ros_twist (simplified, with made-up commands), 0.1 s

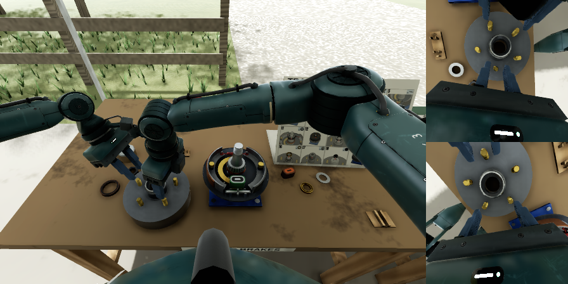R 400 119 913, 3 8 -100, 95 -31 0, 72. L 433 217 916, -14 -40 -91, -95 32 0, 28. Base. Head 0 44. Camera 111 0 1337, 72 0 -70, 0 -100 0

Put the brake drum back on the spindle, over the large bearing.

right_twist: {linear: {x: 0.001, y: 0.000, z: -0.080}, angular: {x: 0.00, y: 0.00, z: 0.09}}
right_gripper: {position: 0.094}
left_twist: {linear: {x: 0.000, y: 0.000, z: -0.080}, angular: {x: 0.00, y: 0.00, z: 0.09}}
left_gripper: {position: 0.028}
cmd_vel: {linear: {x: 0.000, y: 0.000}, angular: {z: 0.00}}
head: {pan: 0.00, tilt: 0.00}
